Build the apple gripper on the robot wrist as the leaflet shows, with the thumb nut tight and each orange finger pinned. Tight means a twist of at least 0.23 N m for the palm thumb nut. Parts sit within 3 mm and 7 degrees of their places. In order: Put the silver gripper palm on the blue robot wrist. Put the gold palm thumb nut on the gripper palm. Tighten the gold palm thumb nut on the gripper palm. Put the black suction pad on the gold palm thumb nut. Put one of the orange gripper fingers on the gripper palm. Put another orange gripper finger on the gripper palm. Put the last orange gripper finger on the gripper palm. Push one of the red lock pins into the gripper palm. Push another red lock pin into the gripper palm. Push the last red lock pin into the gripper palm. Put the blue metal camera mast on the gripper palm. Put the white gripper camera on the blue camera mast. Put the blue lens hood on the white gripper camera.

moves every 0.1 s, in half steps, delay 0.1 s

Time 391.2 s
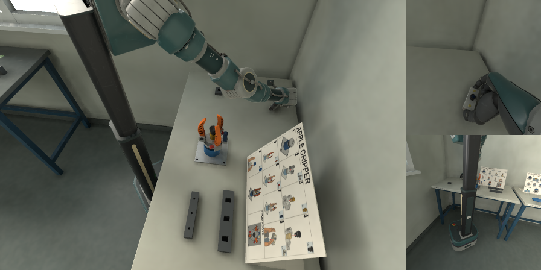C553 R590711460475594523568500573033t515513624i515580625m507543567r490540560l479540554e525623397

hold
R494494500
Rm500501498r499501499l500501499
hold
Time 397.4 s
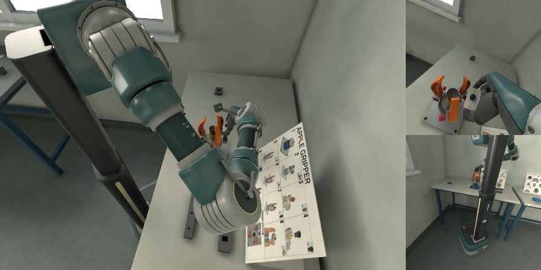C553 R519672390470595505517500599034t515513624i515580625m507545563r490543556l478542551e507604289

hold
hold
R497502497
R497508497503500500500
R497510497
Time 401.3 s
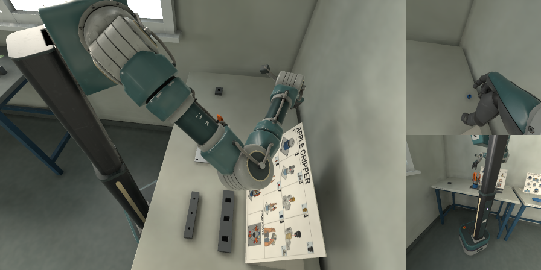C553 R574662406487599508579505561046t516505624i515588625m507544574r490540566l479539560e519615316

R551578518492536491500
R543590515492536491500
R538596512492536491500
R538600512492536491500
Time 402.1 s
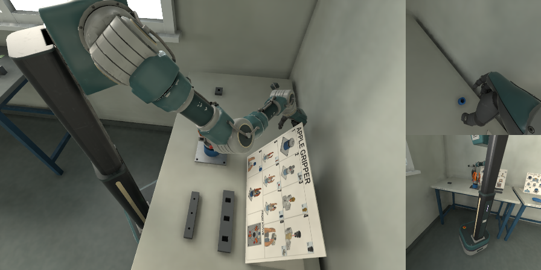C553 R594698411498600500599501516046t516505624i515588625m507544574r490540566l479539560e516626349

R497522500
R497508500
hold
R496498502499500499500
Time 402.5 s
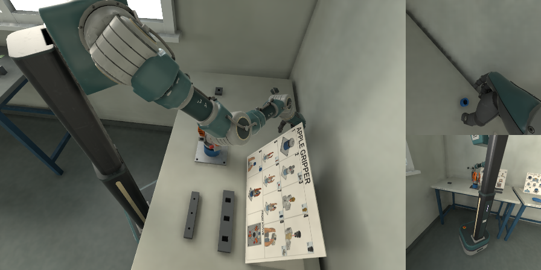C553 R595703411500600500599500513046t516505624i515588625m507544574r490540566l479539560e515627351

hold
hold
hold
hold
R496520496
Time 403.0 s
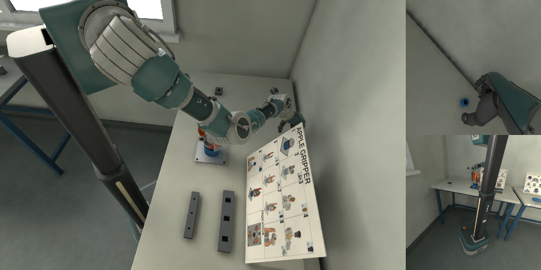C553 R595703411500600499599500513046t516505624i515588625m507544574r490540566l479539560e515627351

R494538495
R494538497
R496526499501500499500
R496516499
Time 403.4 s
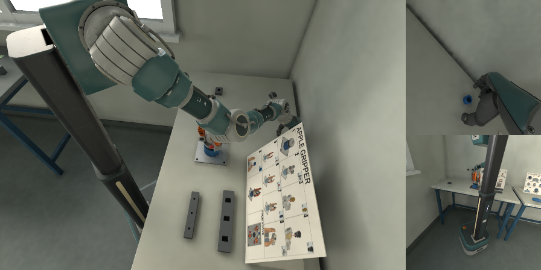C553 R594710411500600500599500513046t516505624i515588625m507544574r490540566l479539560e514627355

R496508499
R497502500
hold
hold
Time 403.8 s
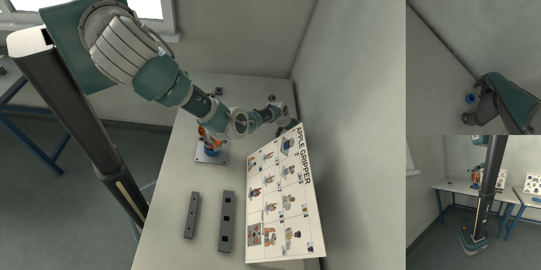C553 R594712410500600500599500513046t516505624i515588625m507544574r490540566l479539560e514627356

R497498500
Rt500504500i500497500
Rt500506500i500495500
Ri500495500
Rt500505500i500495500
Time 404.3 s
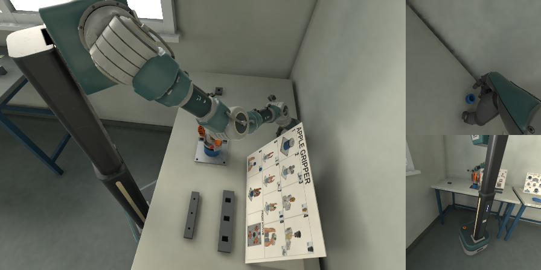C553 R595712410500600500599500513040t516509624i515584625m507544574r490540566l479539560e514627356

Rt500504500i500495500
Rt499504500i499495500
Rt500504500i500495500
Rt500504500i500495500
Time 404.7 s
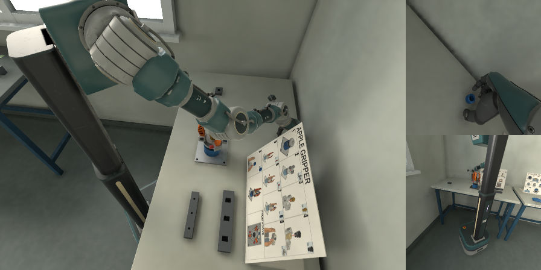C553 R595712410500600500599500513032t515514624i515578625m507544574r490540566l479539560e514627356

Ri500495500
Rt500504500i500495500
Ri500495500
Rt500504500i500495500
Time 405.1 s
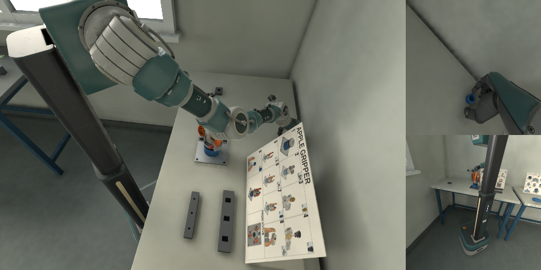C553 R595712410500600500599500513024t515519624i515572625m507544574r490540566l479539560e514627356

Rt500503500i500495500
Rt500504500i500495500
Ri500495500
Rt499504500i500495500m499500501
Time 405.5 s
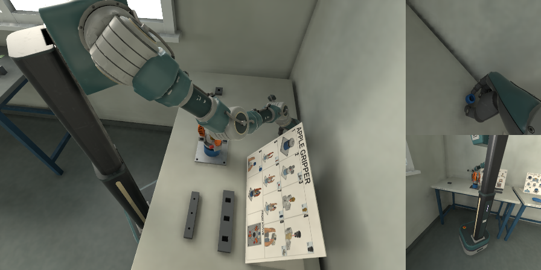C553 R595712410500600500599500513017t515523624i515566626m507544574r490540566l479539560e514627356

Ri500495500
Rt500504500i501495500
Rt500504500i500494500
Rt500501500i500498499
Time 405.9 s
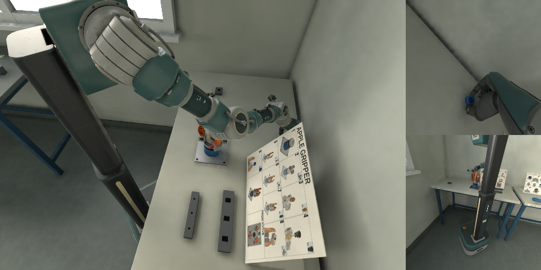C553 R595712410500600500599500513012t515526624i516561626m506544575r490540566l479539560e514627356

Rt501505499i501494498m500500499r500500499l500500499
Rt501509498i502491497m500500497r500500497l501500497
Rt501510497
Rt501511498i501490497m500500497r500500497l501501497
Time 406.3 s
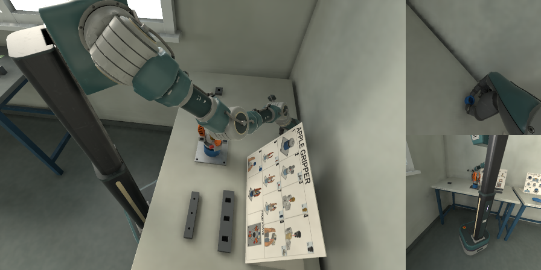C553 R595712410500600500599500513011t515526624i516559625m506544573r490540564l479539558e514627356

Rm500500497r500500497l501501497
Rm500500497
Rm500500497r500500497l500500498
hold
Rm500500497r500501497l500500498
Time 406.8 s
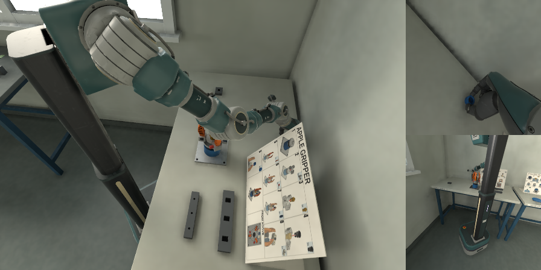C553 R595712410500600500599500513010t515527624i516559625m506545568r490540559l479540553e514627356

hold
Rm500500497l500501498
Rm500500497r499501498
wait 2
Rm500500498r500502499l500501499
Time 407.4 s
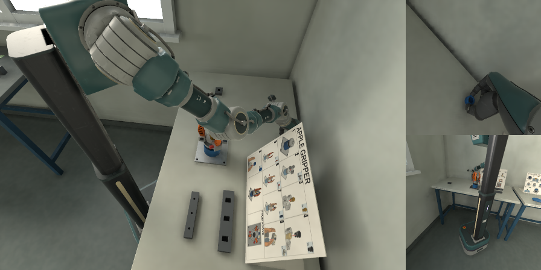C553 R595712410500600500599500513011t515527624i516560625m506545563r490543556l478541551e514627356

hold
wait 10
R488470495500502500500e504500469
R475446491500504500500
R449442482500506500500
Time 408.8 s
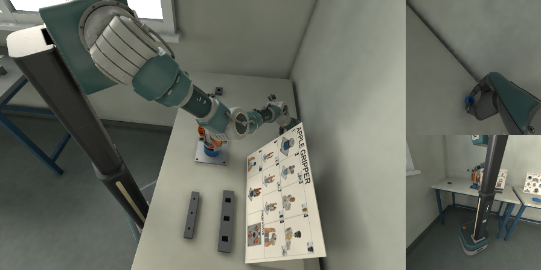C553 R593708410500600500599500512011t515527624i516560625m506545562r490543556l478542550e514628349

R422448476500508500500
R409448475500510500500
R410448478499510501500
R411448480499510501500
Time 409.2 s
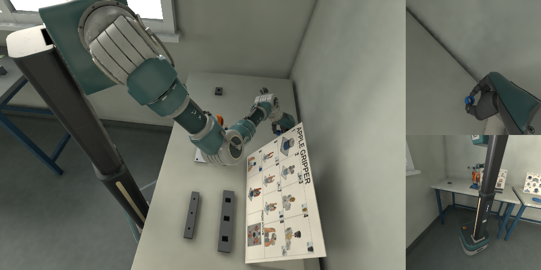C553 R580698406501600500600499507011t515527624i516560625m506545562r490543556l478542550e508632336

R411446477499510501500e474506445
R409446473499510501500e474502448
R406448473499510501500e471504455
R407450476499510501500e468506464
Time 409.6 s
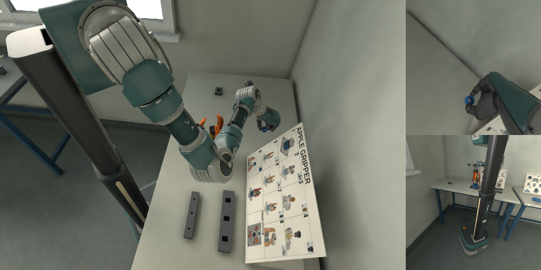C553 R558685400501600500600499498011t515527624i516560625m506545562r490543556l478542550e499634322

R408450477499510501500e470506471
R408448477499510501500e471504472
R408446474499510501500
R408446474497510500500
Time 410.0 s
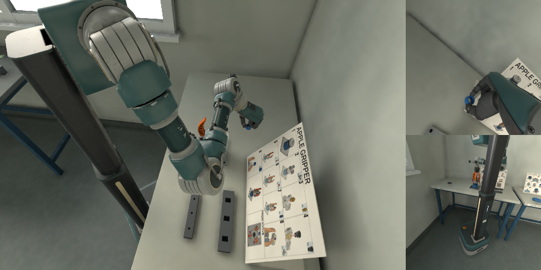C553 R541675396500600500600500492011t515527624i516560625m506545562r490543556l478542550e494635317

R411450477497510500500
R427466483499508501500
R447484487499506501500
R471502493
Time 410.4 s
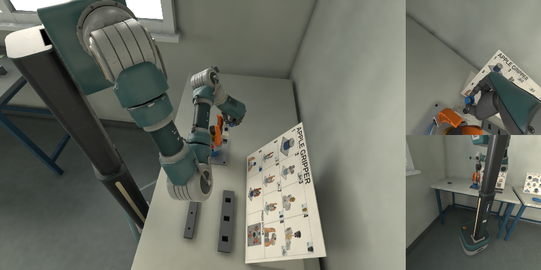C553 R522665390500600500599500485011t515527624i516560625m506545562r490543556l478542550e486637314

R490512496
R497510497
hold
hold
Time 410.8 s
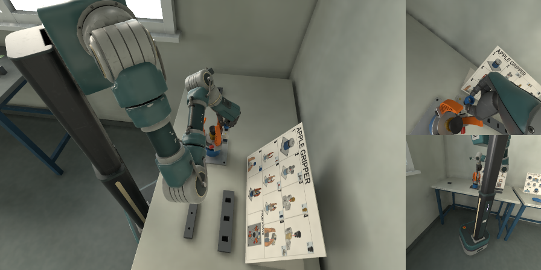C553 R520667389500600499599500484011t515527624i516560625m506545562r490543556l478542550e485637313

hold
R497502500499500501500e507496498
R497506500497500503500
R499510499496500504500
R499510499
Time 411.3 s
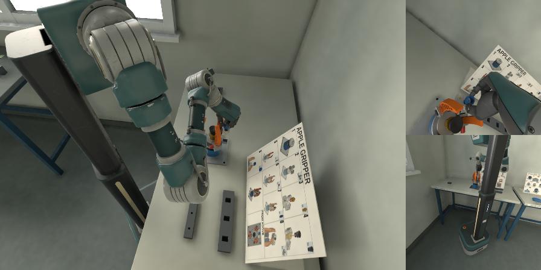C553 R520668389498600498599501484011t515527624i516560625m506545562r490543556l478542550e486637313

R497510497
R496512499
R497512500
R497512500
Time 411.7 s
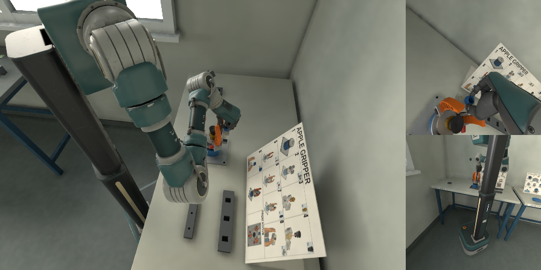C553 R520670389497600497599502484011t515527624i516560625m506545562r490543556l478542550e485637313

R496510499
hold
R497500500
hold
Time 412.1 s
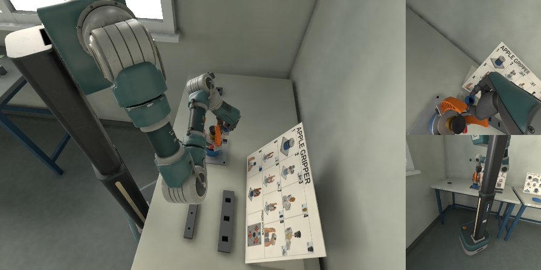C553 R520671389498600497599502484010t515527624i516559625m506545562r490543556l478542550e485637313

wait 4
Rt501509498i501492498
R497500500501500499500t500504499i500497499
R496500499t500499500i500501500
R496502499t500499500
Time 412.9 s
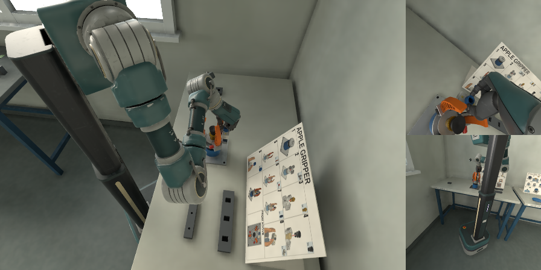C553 R520671389498600498599502484011t515526624i516560626m506545562r490543556l478542550e485637313

Rt500498500i500502500
R497496500t500498500i500502500
R499476501t500495500i499505500m500500501
R504456501t500491500i499512500m500500502r500499502l500499503
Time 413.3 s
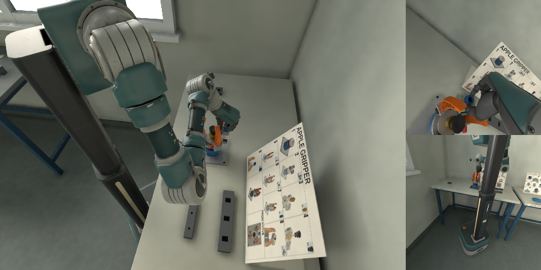C553 R520669388498600498599502484016t515523624i515564626m506545562r490543556l478542550e485637313

R531448501t500487500i500516500m500499507r500498506l501497504
R559446499t500486500i500517500m500499505r500498504l501498506
R569442486t500492500m500499508r500498506l500499503
R559440467t500498500m500500506r500499505l500500502e543470479
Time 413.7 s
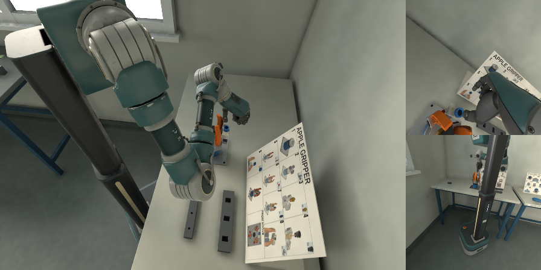C553 R529659388498600498599502484038t515510625i515581626m506544568r490541560l479539556e490636315

R534440447500500500500l500500502
R509446436r500500502
R490458443m500500501r500500501l501500502
R482470457r500500501l501500502
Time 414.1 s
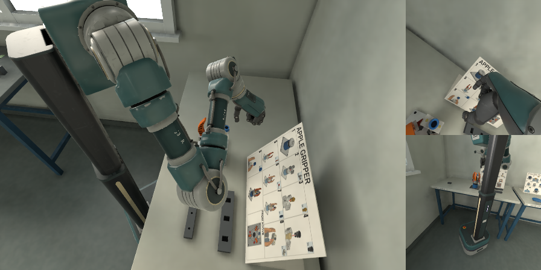C553 R535646375498600498599502484039t515509625i515584626m506544574r490540565l478539558e495628304

R486482474
R492490485l500500501
R495494493
hold
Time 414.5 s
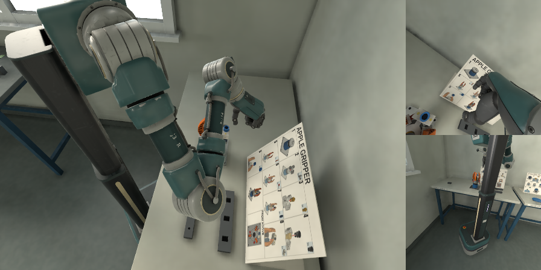C553 R533644371498600498599502484039t515509625i515584626m506543574r490540566l479539559e494626300

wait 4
R497500503
hold
R497500500
R497500500
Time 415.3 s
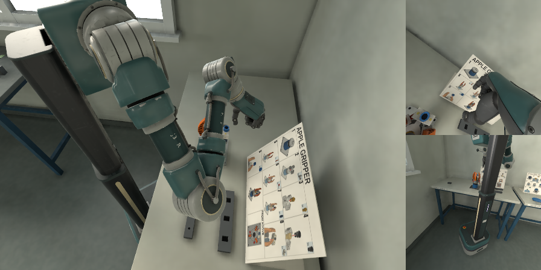C553 R533644371498600498599502484039t515509625i515584626m506543574r490540566l479539560e494626300

hold
hold
hold
hold
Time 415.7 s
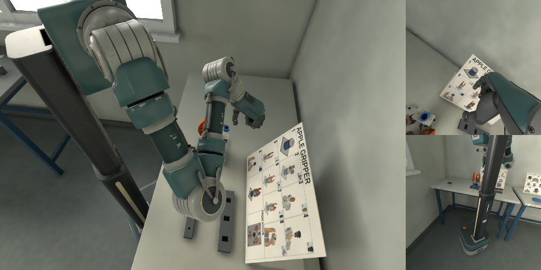C553 R533644371498600498599502484039t515509625i515584626m506543574r490540566l479539560e494626300

hold
hold
hold
hold
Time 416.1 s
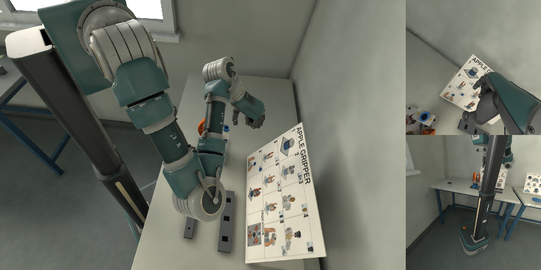C553 R533644371498600498599502484039t515509625i515584626m506543574r490540566l479539560e494626300

done
